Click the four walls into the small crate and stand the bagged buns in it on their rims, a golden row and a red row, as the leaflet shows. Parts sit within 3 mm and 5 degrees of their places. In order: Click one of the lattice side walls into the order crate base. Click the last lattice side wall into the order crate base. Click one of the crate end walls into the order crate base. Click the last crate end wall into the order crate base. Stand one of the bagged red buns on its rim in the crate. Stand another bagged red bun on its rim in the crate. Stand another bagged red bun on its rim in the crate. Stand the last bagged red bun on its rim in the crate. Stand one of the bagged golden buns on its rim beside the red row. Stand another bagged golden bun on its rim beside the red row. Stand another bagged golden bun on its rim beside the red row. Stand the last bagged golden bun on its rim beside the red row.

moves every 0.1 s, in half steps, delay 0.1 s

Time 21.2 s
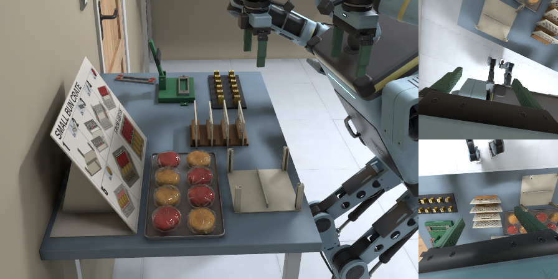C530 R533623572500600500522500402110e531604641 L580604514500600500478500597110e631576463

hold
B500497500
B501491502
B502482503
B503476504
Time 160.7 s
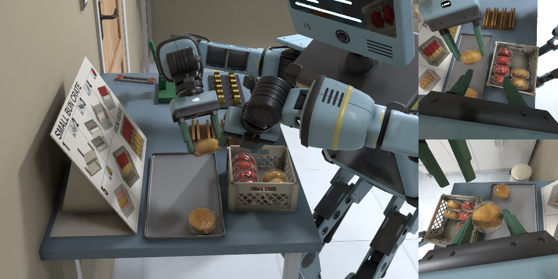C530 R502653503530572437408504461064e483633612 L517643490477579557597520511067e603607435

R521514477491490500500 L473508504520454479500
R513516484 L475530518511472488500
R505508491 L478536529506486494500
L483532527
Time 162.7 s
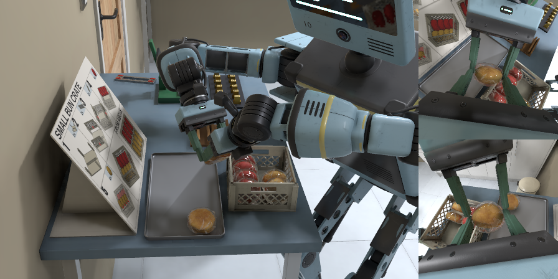C530 R507655498536567435412500452064e483636609 L508652496468574559588500548067e598608438

hold
L500500500500500500497
hold
L500500500500500500497
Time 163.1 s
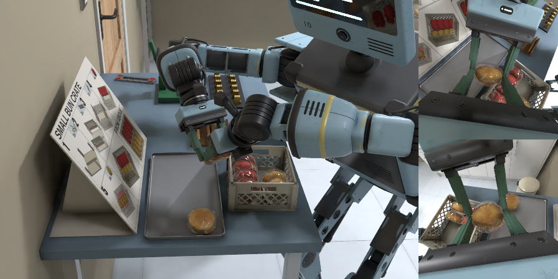C530 R507655498536567435412500452064e483636609 L508652496468574559588500548061e598608438

hold
L500500500500500500497
hold
L500500500500500500497
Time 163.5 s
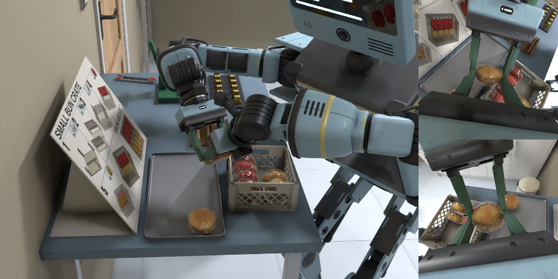C530 R507655498536567435412500452064e483636609 L508652496468574559588500548055e598608438

hold
L500500500500502500497
L500500500500502500497
hold
L500500500500500500497
hold
R500500500500500500511
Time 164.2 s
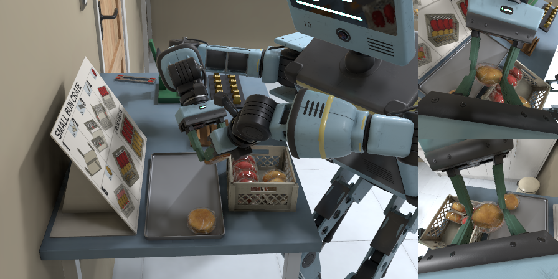C530 R507655498536567435412500452064e483636609 L508652496468574559588500548054e598608438

hold
hold
hold
R499498502 L501498498
R494488511 L506488489
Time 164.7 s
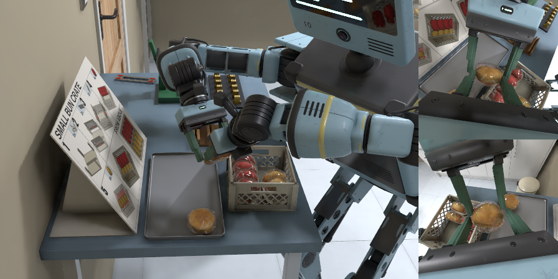C530 R507655498536567435412500452075e483636609 L508652496468574559588500548054e598608438

R486476522 L514476482500502500500
R471468534506508501500 L531468480494516508500
R460470538516518499500 L548470482485534515500
R458484528523526499500 L562482490477554522500
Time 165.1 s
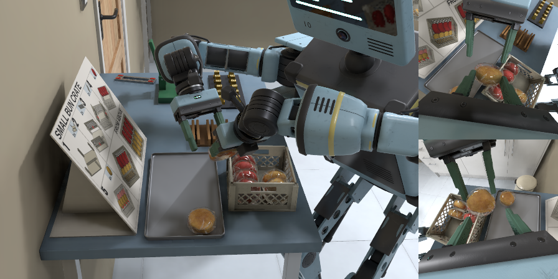C530 R502650504533569436410502456075e484634613 L513647493470575559591505540054e601606436

R459502514530532500500 L570496501471570530500
R460510506531534501500 L577504504469578533500
R465510502531534501500 L580504504468582535500
R472512492532536499500e499466459 L579502505468584535500e529496488
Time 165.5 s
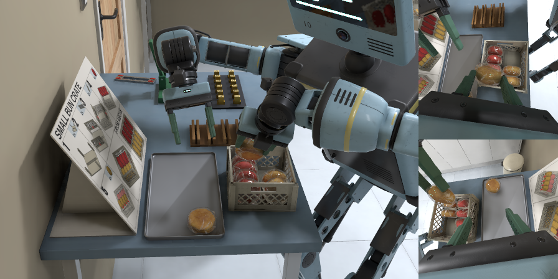C530 R493650507519582446403509479075e484629611 L528646492482582554594530486054e607607432

R481516481532536499500 L573502507469584533500
R488518467530534500500 L563502509470584532500
R497520455529532502500 L553500510472586531500
R504520450527530501500 L543500513476588528500
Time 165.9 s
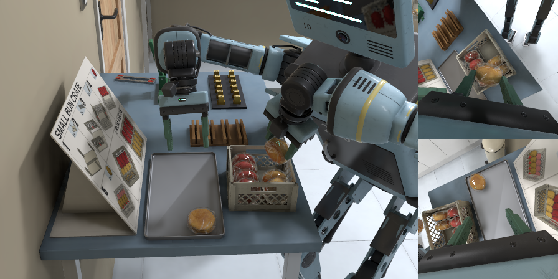C530 R490654502508592463401512508075e483622599 L543646494491590542555539427054e612606430

R509518448522526501500 L532498517478590525500e483500507
R513518450520522501500 L522500523480590521500e471500516
R515518449518520500500 L513502527482590517500e461502522
R516520448518520500500 L500502530483592516500e448506529
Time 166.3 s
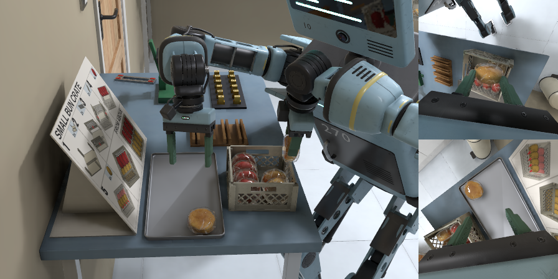C530 R492658491502598478405509529075e485617581 L550646498499595530489530405054e609607431

R517516446516520499500 L488498535486594513500e441502539
R518520449516520499500 L483500536486594509500
R517520450516520499500 L479500536485592508500
R515522451515518501500 L475500534486590509500
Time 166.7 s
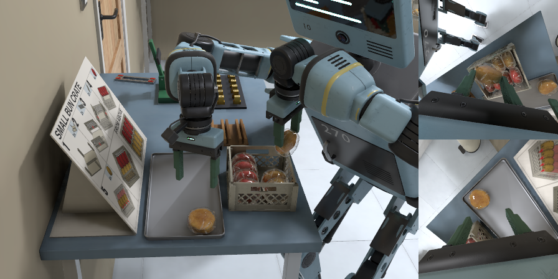C530 R495662479501600491410504544075e491616563 L547646506507598517427516434054e597608439

R514526456515516501500 L477502531487586507500
R510530473509510500500 L482510525488572505500
R504532488503504499500 L488518519492556502500
R501520498 L494526511496538500500e485510512
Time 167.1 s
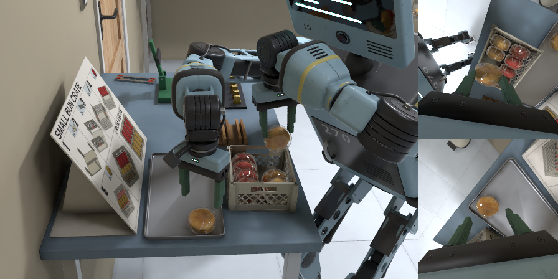C530 R498668471500600500415500553075e498618549 L543648512508600503401509485054e585609450

L498528504498522499500
R500500500 L501520498500510500500
hold
hold
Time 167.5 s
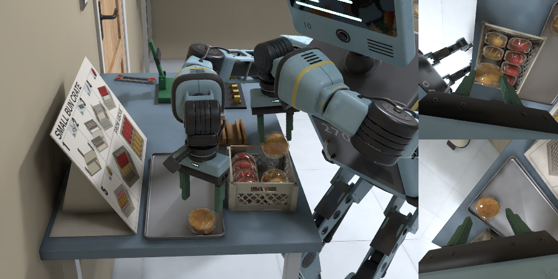C530 R498670471500600500415500553075e498619548 L543652512509600500400509500054e583612452

hold
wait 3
R501504498500506500500 L498516504
R501510498500514500500 L497532505
R499520497500522500500 L497544505
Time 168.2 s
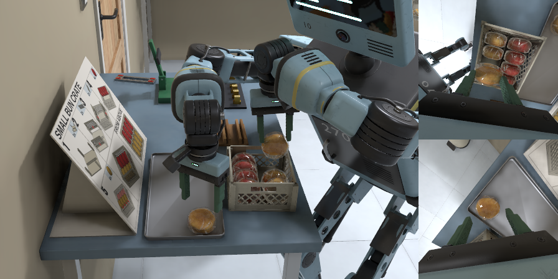C530 R498670471500600500416500555075e498619548 L542653513509600500400509500054e583613451

R499526497500526500500 L496546503
R501532498500522500500 L497544501
R502536501500514500500 L500542500
R502536501 L503538499
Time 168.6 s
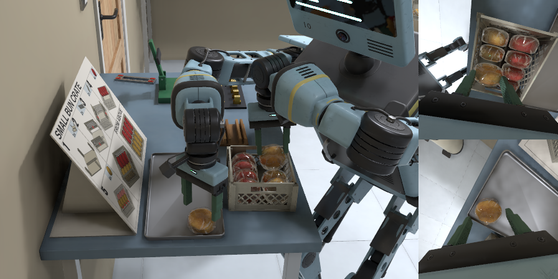C530 R498675471500600500427500568075e498621548 L542663513509600500400509500054e581618451

R500530500 L504536497
R500522500 L502528496
R500514500 L502522496
L502514496
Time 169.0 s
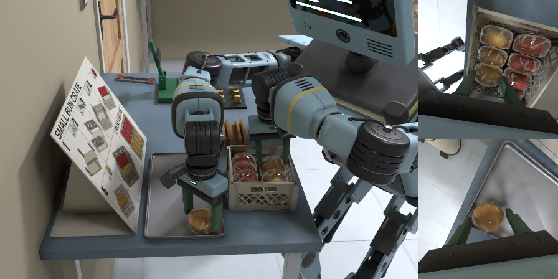C530 R498682471500600500428500570075e497625548 L542671513509600500400509500054e581622449

L501508498
L500504500
hold
hold
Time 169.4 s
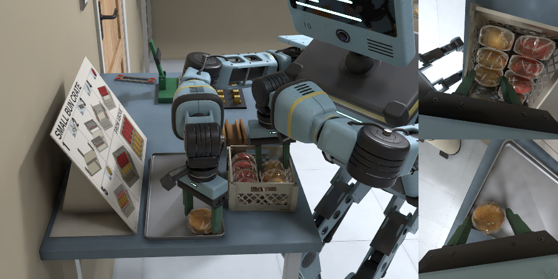C530 R498683471500600500428500570075e497625548 L542673512509600500400509500054e581623449

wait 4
L500500500500500500504
hold
R502500501500500500497 L500498500
L502492501
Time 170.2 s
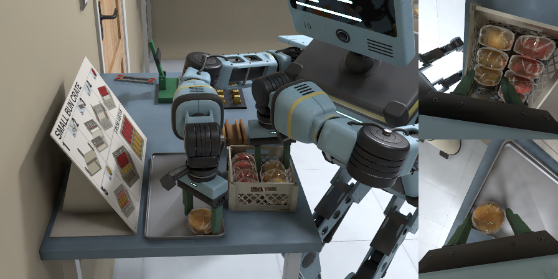C530 R498683471500600500428500570075e497625548 L542673513509600500400509500058e581623449

R500500500500500500497 L502480501
L499466502
R500500500500500500497 L500450500500494500500e507466504
L505434496503482499500
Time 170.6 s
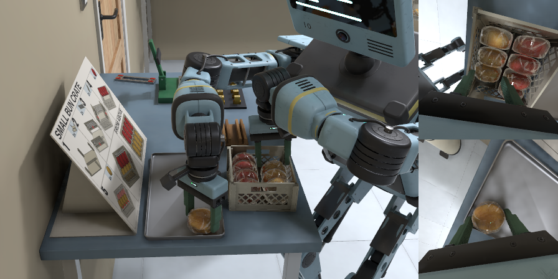C530 R498683471500600500428500570069e497625548 L542669513509600500400509500058e581621449

R500500500500500500497 L515440490506462497509
L522464484510436494500
R500492500500500500497 L527482483513416493500
R499476502 L527484483513408493500e551486455
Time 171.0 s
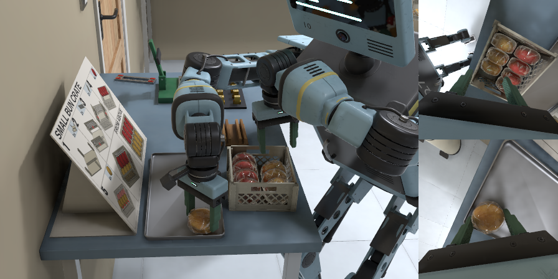C530 R498683471500600500428500570064e497625548 L545658511510599507405511472067e586615446

R502454505497496501497e501470512 L525484484513406493500e557482456
R502432510492490502500 L525484484514406491500e559484457
R503428520483478502500 L519482481515406488500e560484459
R504448531474464502500 L509482480516406486500
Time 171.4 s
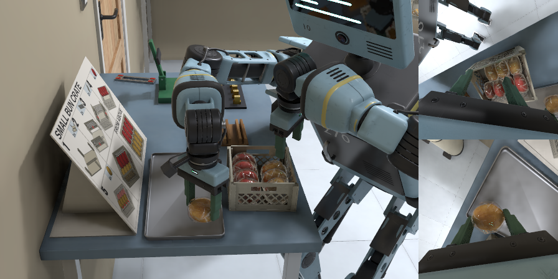C530 R498673472499600497426502567064e496619551 L551654507504597523446521418067e598612436

R504468540469456504500 L495484479517406482500
R505474541466452505500 L484486478517408480500
R506474540464452504500 L475484478519408476500
R507476542464452504500 L465484477523410474500e523486494
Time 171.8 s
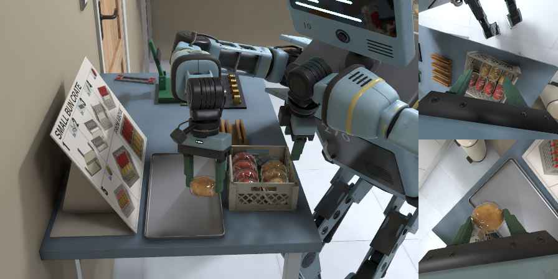C530 R500664480501597474409511539064e488617570 L551651502496594535515535408067e609609430

R509476543464452504500 L452484475525412470500
R512474542464452504500 L443482475528414468500
R512474542464452504500 L434480474531416467500
R508476545466452505500 L425480474532416465500
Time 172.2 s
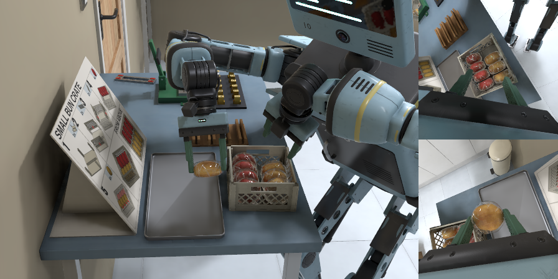C530 R502658489511586451401513500064e483624591 L541647497488587547575539447067e612607430

R507476547466452505500 L420482476532418465500
R509478543467454503500 L417484477532420465500
R512488529472462501500 L423488479530426468500
R515504506481474501500 L433494485525436475500
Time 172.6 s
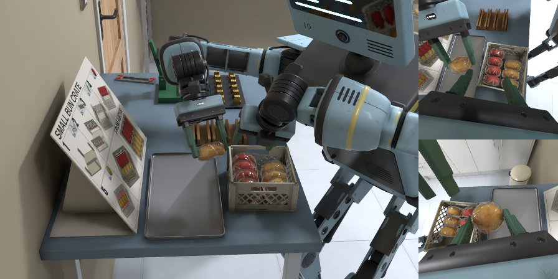C530 R504653499528572437407505463064e483633608 L524643492478579557597520511067e607607432

R514514491492486502500 L447508497518454483500
R511514488 L459528514510474489500e475500516
R505508491 L469538524506488494500
R502504496 L481532524
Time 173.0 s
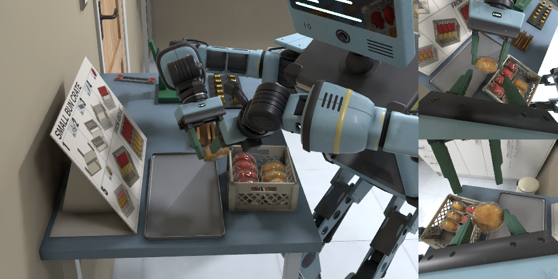C530 R506655499536567435413500452064e483636609 L511645491469575559589501546067e602606436

L492522516
L498510508
hold
R500500500498500499500
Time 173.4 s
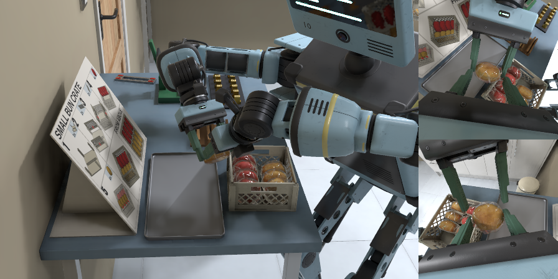C530 R507655498536567435412500452064e483636609 L509650495468574559588500548067e599608437

hold
hold
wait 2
L496504503
L494510506
